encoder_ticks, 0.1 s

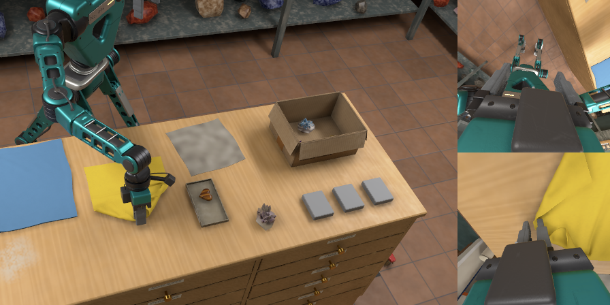R joints 91 51 -90 42 -98 80 -53, 577 -547 23, 16 -15 -97, -68 69 -22, 16. L joints 145 11 -93 89 -36 98 -99, 282 -21 317, 0 0 -100, 0 -100 0, 94. Torso joints 132. Camera 1009 -1305 1319, -18 64 -74, 90 42 14
3079,2630,1027,2530,936,2961,1446,16,3696,2170,993,3057,1638,3165,919,94,132

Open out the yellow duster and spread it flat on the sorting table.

3103,2637,1030,2540,935,2991,1446,20,3696,2170,994,3057,1639,3165,920,94,132
